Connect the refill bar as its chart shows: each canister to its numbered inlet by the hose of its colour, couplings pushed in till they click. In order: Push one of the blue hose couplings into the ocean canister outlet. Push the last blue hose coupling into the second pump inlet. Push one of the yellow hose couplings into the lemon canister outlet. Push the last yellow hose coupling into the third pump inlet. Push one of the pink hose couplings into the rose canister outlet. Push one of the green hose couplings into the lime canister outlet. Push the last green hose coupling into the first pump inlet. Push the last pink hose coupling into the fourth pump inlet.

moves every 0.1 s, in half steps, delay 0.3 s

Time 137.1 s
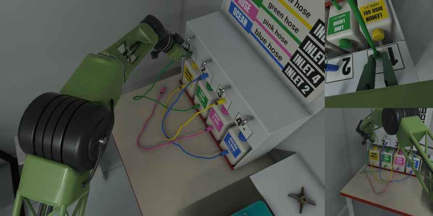C561 R524687411563573528460500592017e454601289

hold
hold
R507502502
R503502500502500499514
R502502499502500499512
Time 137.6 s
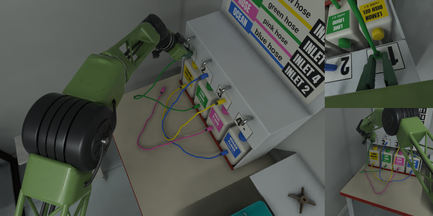C561 R525687411563573528460500592017e455602290

hold
hold
R497498500
R484484493
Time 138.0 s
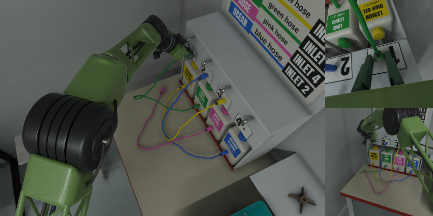C561 R526687411563572528460499592029e455602289

R466472489500500500503
R445470493500496500500
R433482506500492500500
R417496519500490500500
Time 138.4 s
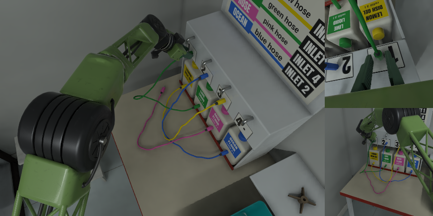C561 R522684410563572528460499592030e453598288

R405504526500488500500
R399522528500484500500
R407536525500484500500
R421560518500484500500
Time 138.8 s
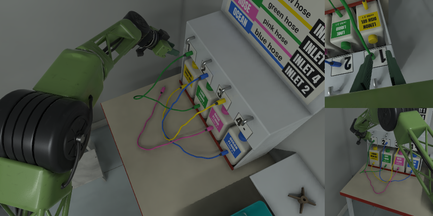C561 R505683413561572533453499588032e443594287

R436580511500482500500
R454592504500484500500
R463598499500486500500
R467604498498484501500
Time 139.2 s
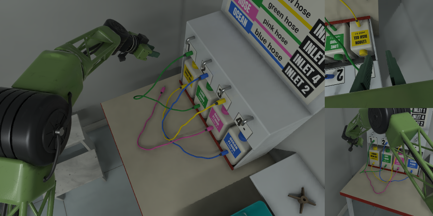C561 R487695417557572540442500582032e435596290

R476602496498484501500
R500596490501488502500
R523596484501492502500
R546584478
